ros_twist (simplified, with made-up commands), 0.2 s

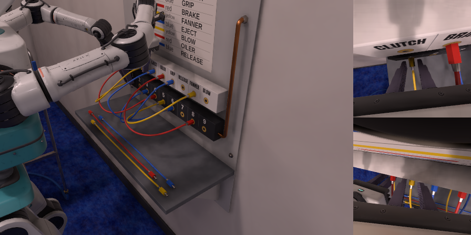R 572 58 242, 10 34 -93, 0 -94 -34, 29. L 568 181 136, 37 0 -93, 0 -100 0, 30. Camera 7 -901 687, 52 67 -53, 80 -61 1

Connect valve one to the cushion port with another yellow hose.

right_twist: {linear: {x: -0.007, y: -0.011, z: 0.051}, angular: {x: 0.00, y: 0.00, z: 0.00}}
right_gripper: {position: 0.026}
left_twist: {linear: {x: -0.018, y: -0.002, z: 0.049}, angular: {x: 0.00, y: 0.00, z: 0.00}}
left_gripper: {position: 0.026}
